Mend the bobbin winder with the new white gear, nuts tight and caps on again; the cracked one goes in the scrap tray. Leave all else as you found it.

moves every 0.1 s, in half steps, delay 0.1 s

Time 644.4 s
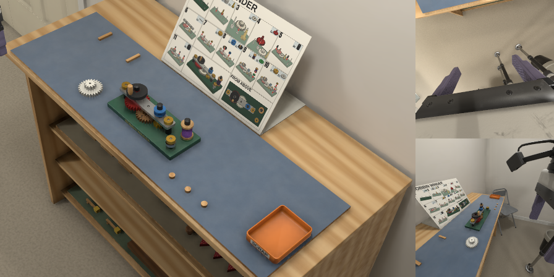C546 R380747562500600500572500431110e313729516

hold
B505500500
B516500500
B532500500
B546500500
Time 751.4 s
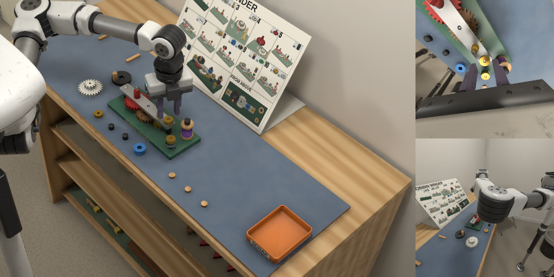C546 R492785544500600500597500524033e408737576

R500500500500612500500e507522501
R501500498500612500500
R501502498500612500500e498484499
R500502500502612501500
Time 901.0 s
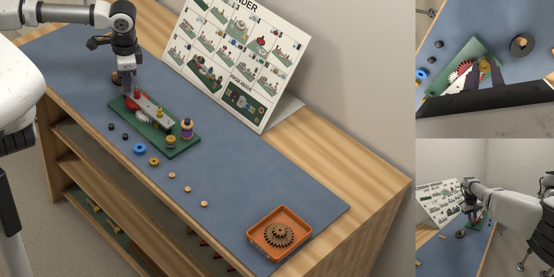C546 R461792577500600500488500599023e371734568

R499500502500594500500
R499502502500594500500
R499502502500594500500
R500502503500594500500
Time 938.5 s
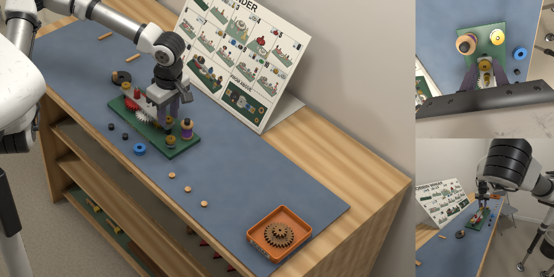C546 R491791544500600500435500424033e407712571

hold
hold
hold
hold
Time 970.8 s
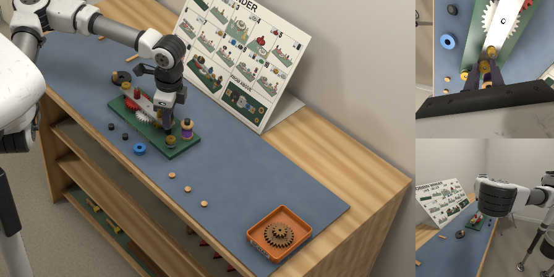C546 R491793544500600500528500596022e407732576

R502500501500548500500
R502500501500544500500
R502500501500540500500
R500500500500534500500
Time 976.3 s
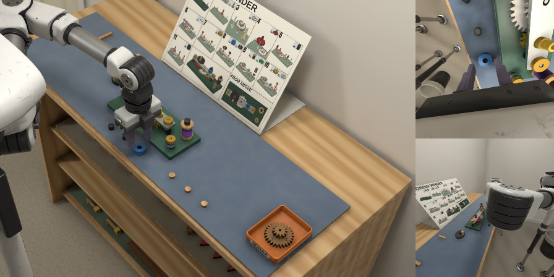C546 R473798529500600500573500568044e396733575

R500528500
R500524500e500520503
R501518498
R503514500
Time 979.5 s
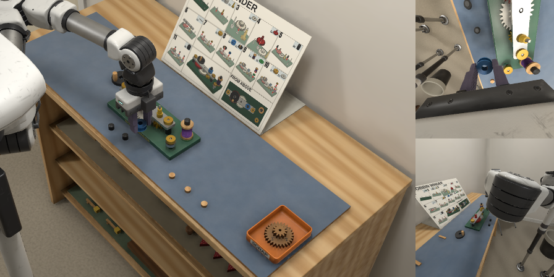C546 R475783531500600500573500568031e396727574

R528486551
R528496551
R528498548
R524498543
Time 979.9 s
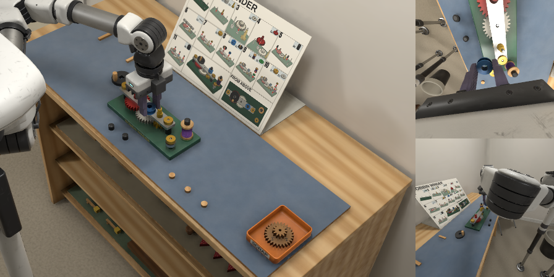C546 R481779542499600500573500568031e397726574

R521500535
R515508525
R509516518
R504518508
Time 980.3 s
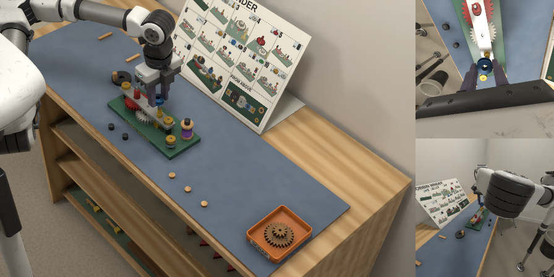C546 R485779549500600500573500568031e399727574

R502516501
R501514498
R500512500
R500510500
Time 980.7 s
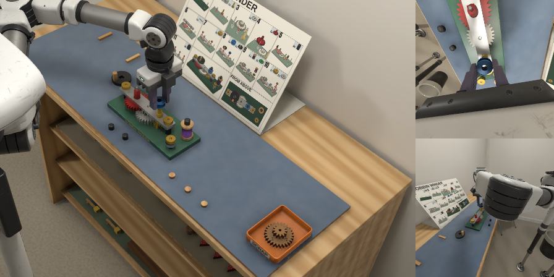C546 R485783550500600500573500568031e399729575

R500508500
R500508500
R500508503
hold
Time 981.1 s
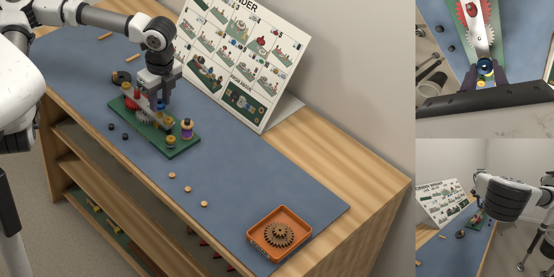C546 R486785550500600500573500568031e399730575

hold
hold
R501502498
hold
R501502498
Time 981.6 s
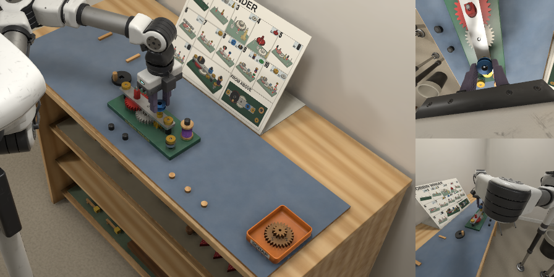C546 R486786551500600500573500568031e399730575

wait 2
R500500497
hold
R500500497
hold
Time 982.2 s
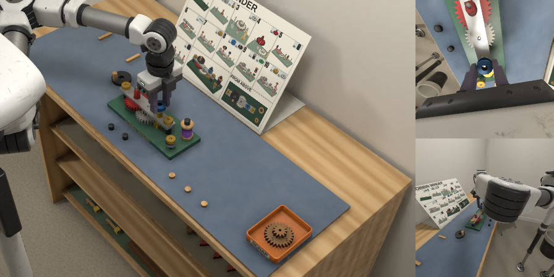C546 R486786550500600500573500568031e399730575

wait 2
R500502500
hold
R500504500
R500504500
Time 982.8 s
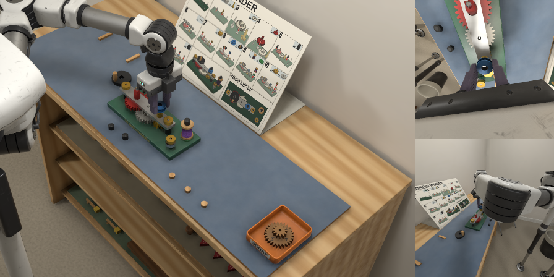C546 R486786550500600500573500568031e399730575

R500506500
R500506500
hold
hold
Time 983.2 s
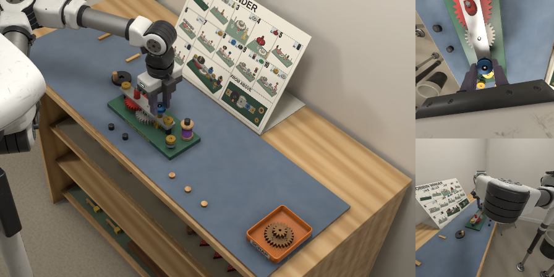C546 R486787550500600500573500568031e399731575

hold
R499504502
R500508503
R502510501
R500508500
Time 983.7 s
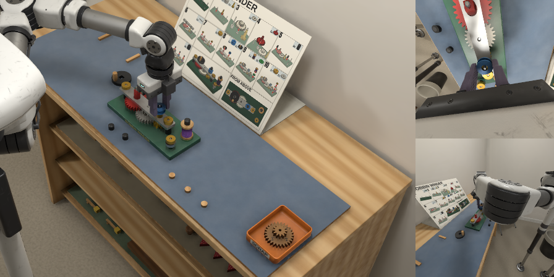C546 R486788550500600500573500568031e399731575

R498508499
R498508499
hold
hold
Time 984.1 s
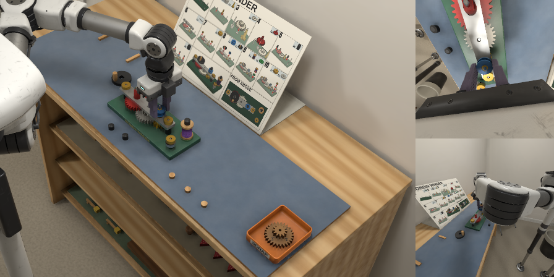C546 R486790550500600500573500568031e399732575

R500502500500500500515
R500502500500500500513
hold
hold
hold
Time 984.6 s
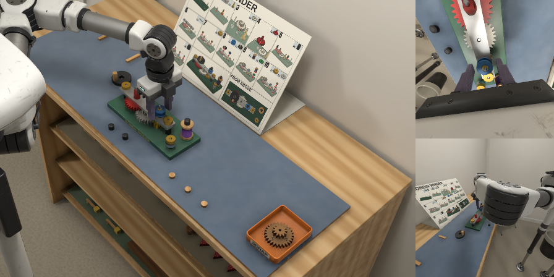C546 R486790550500600500573500568045e399732575

hold
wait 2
R502488501
R503476500
R501464498
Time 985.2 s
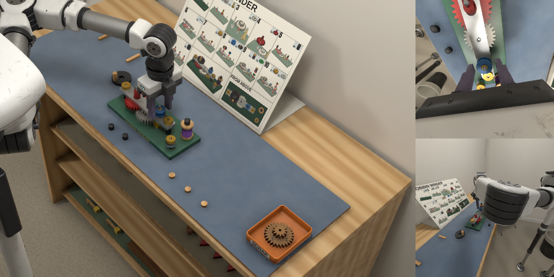C546 R486788550500600500573500568044e399732575

R497458500500500500505
R489458517500506500500e483492496
R478466536500512500508
R470482556500520500500
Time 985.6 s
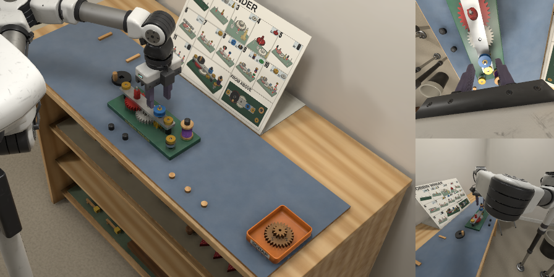C546 R484780552500600500575500566044e398728575

R464496563500528500515
R461504567500532500500
R461502567500534500506
R463498565500536500500
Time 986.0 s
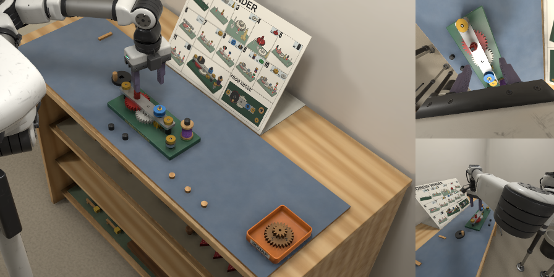C546 R476779566500600500587500549065e388731573

R462498562500536500505
R461498561502536501500
R461500561502536501500
R461500564500536500500
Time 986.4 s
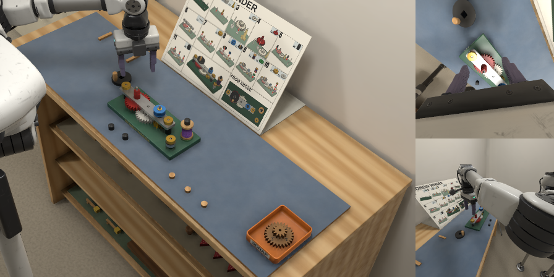C546 R468779579500600500597500524070e380734571

R461500567500534500500e472492490
R461504567500530500500e474476487
R461510564502524501505
R466528552502514501500
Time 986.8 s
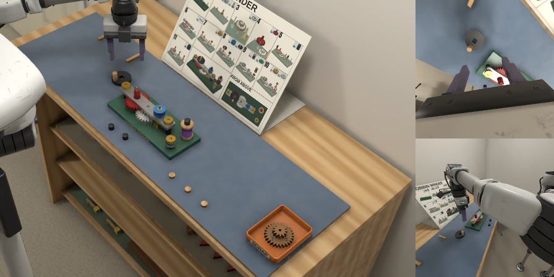C546 R460779593500600500600500501070e374733569

R473544540
R484556523
R495558509
R500556500500500500497
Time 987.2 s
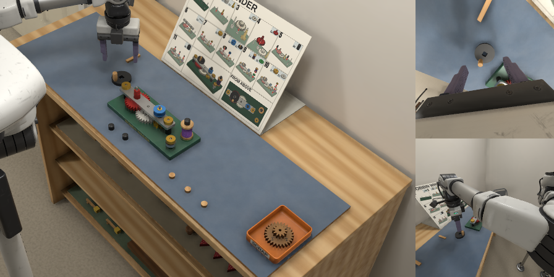C546 R455789600500600500600500497075e371737568

R500550500
R500544500
R499538502
R499532502
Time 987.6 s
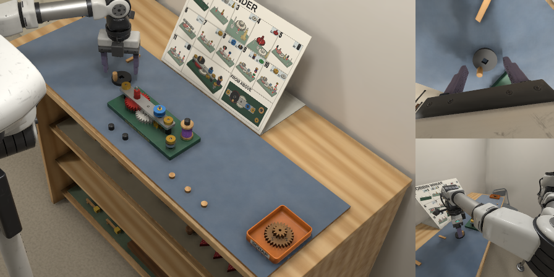C546 R455799600500600500600500497073e370742568

R500526500
R501520498
R501516498
hold
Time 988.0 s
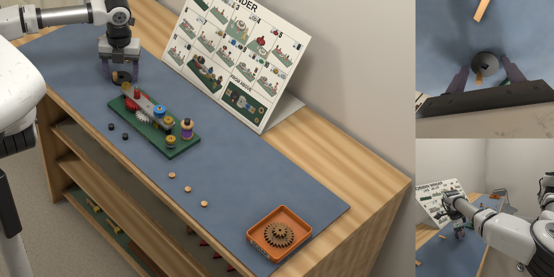C546 R455804600500600500600500497072e370745568

hold
hold
R500502500500500500496
R498504499
hold
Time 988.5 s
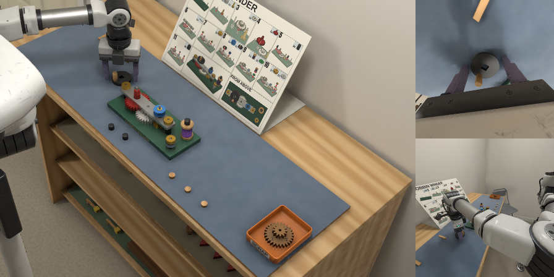C546 R455805600500600500600500497072e370746568

R500500500500500500496
hold
R500500500500500500496
hold
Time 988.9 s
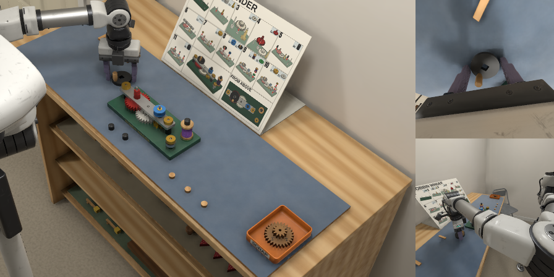C546 R455806600500600500600500497060e370746568

R500500500500500500496
hold
R500500500500500500496
hold
R500500500500500500496
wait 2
R500490500
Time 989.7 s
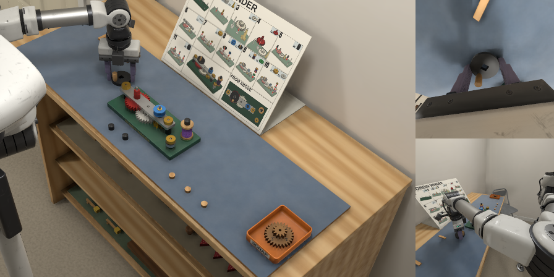C546 R455806600500600500600500497057e370746568

R501480498
R501468498
R503458500
R503448500
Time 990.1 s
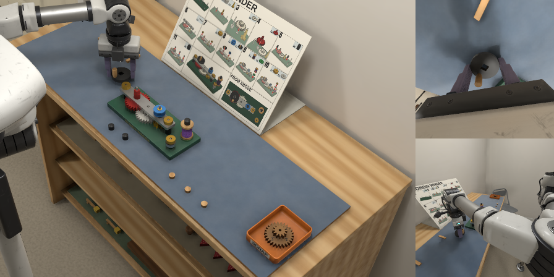C546 R455801600500600500600500497057e370744568

R498440499
R497434497
R499432494
R507438482
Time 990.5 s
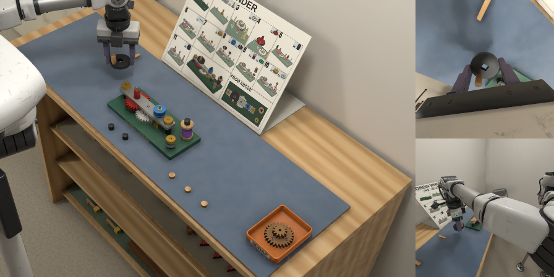C546 R455788599500600500600500497057e370737568

R515448469
R521466452
R524484442
R528492437
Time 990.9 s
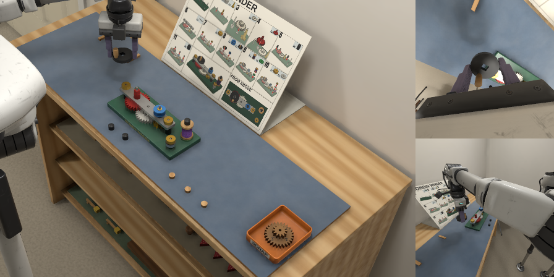C546 R458778592500600500600500497057e372731568

R531496440
R528500443
R524502445
R523502449
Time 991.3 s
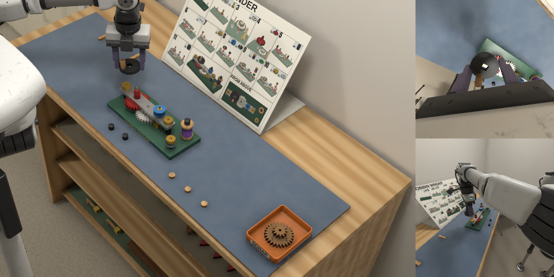C546 R464778579500600500600500497057e375730569

R521500455
R517502463
R514506467
R509514479
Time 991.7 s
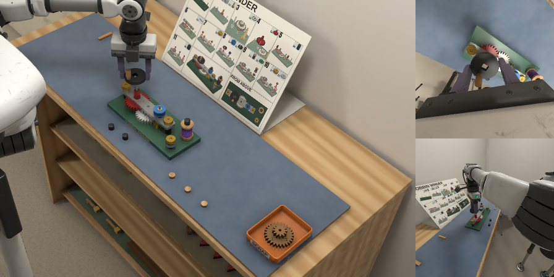C546 R469778570500600500600500497057e378729570

R503520490
R500520497
R497516500
R497512500
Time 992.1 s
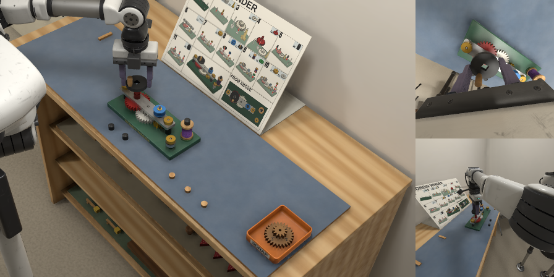C546 R469782568500600500600500497057e379730571

R498510499
R501510498
R503510500
R502508501e500512503
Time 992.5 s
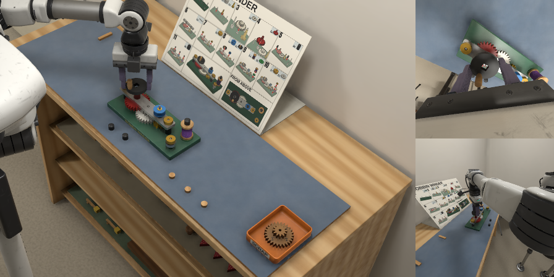C546 R469784568500600500600500497057e379731571

R502508501
hold
hold
hold
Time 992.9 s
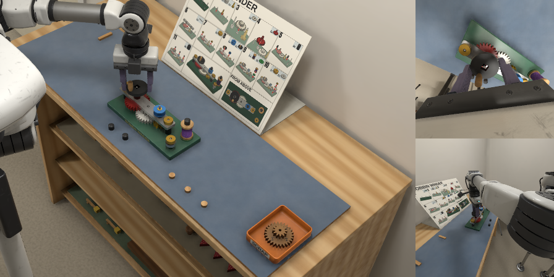C546 R470786568500600500600500497057e379733571

R497502500
hold
R500502500
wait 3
R499500502
R500500503
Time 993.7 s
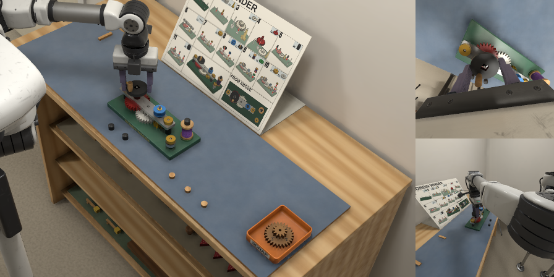C546 R469786568500600500600500497057e379733571

R500500503
hold
hold
R500502500
R500504500
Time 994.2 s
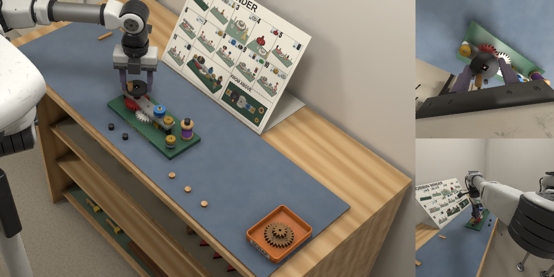C546 R469786568500600500600500497057e379733571

R500504500
R499504502
R499504502
R498504499
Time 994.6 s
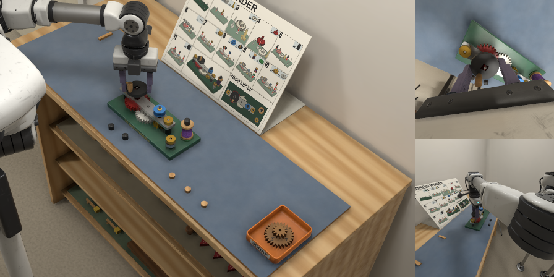C546 R469787568500600500600500497057e379734571

hold
R500502500
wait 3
R500502500
R499504502
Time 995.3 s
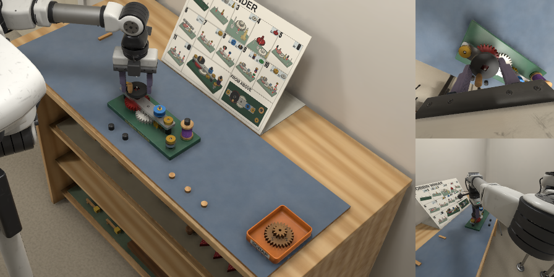C546 R469788568500600500600500497057e379734571

R499504502
R500504500
R500506500
R500506500
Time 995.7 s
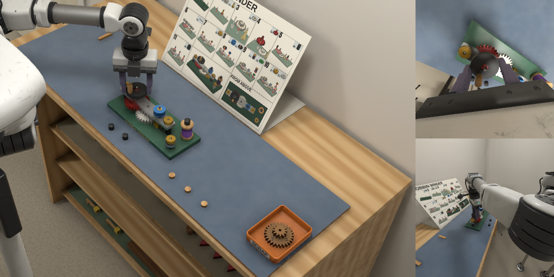C546 R469788568500600500600500497057e379735571

R499504502
hold
hold
R500502500500500500514
R500502500500500500513
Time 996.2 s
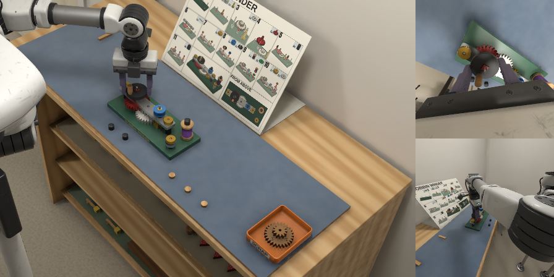C546 R469789568500600500600500497057e379735571

hold
hold
hold
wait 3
R500486500
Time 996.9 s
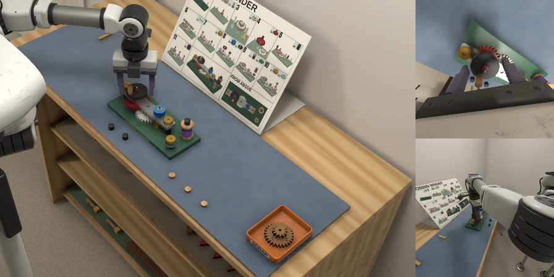C546 R469789568500600500600500497070e379735571

R500472500
R500460500
R498454499
R494452492500506500500
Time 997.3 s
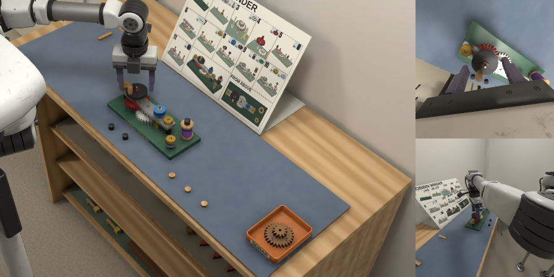C546 R469784568500600500600500497070e379733571

R485454483500514500496
R476472473500524500500
R469492465500530500500
R468504464500534500496
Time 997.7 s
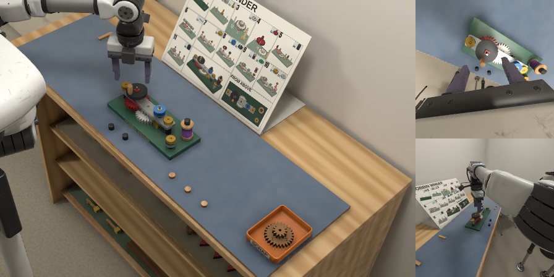C546 R466775565500600500599500487066e376729569

R469506465500536500500
R471508466499536502496
R472510464499536502500
R474518466500536500496
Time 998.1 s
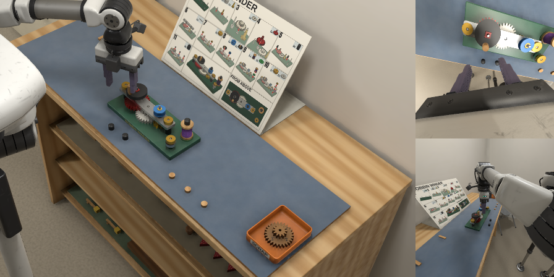C546 R460776557500600500592500462058e371732567

R474526469500536500500
R477540474499536502496
R483550483500532500500
R491556492500522500496
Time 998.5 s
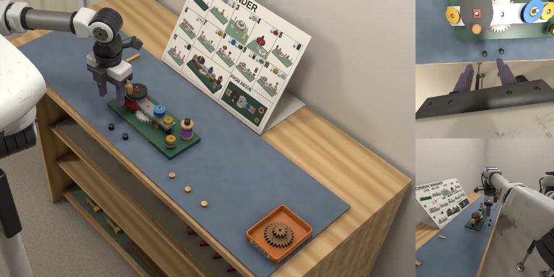C546 R454782551500600500579500439050e366737566

R493556499
R497552500500502500496
R497548500
R498542499500500500496
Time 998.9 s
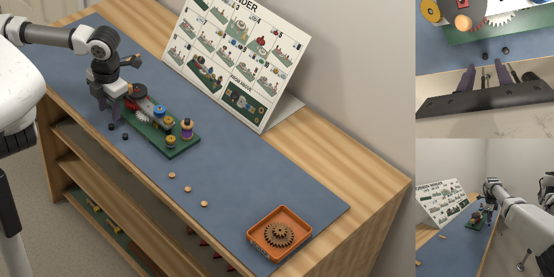C546 R453794550500600500572500431042e364744565

R500538500
R503532500500500500496
R502528501
R500520500500500500495
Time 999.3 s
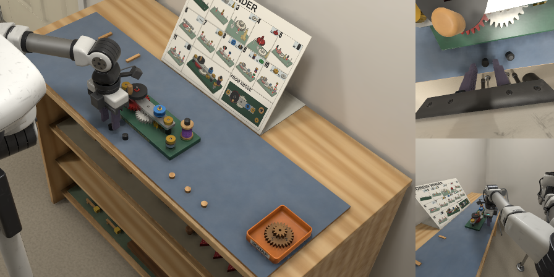C546 R453802550500600500572500431034e364748565

R500514500
R500506500
R500502500
hold
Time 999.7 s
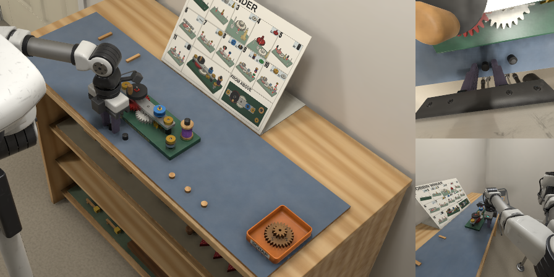C546 R453806550500600500572500431029e364750565

hold
R501500498500500500492
R503500500
hold
hold
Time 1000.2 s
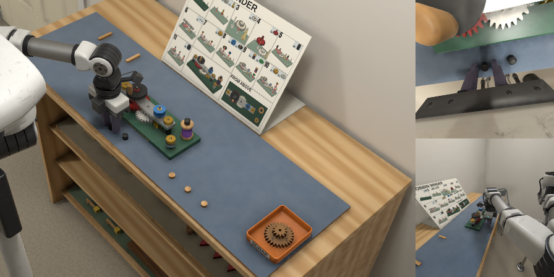C546 R453806550500600500572500431029e364750565

R500500500500500500492
R500500500500500500492
R500500500500500500493
hold
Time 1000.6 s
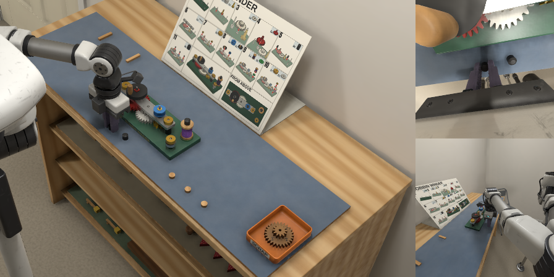C546 R453806550500600500572500431015e364750565

hold
R500500500500500500493
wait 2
R501490498
R500478497
R498464499
R500456500
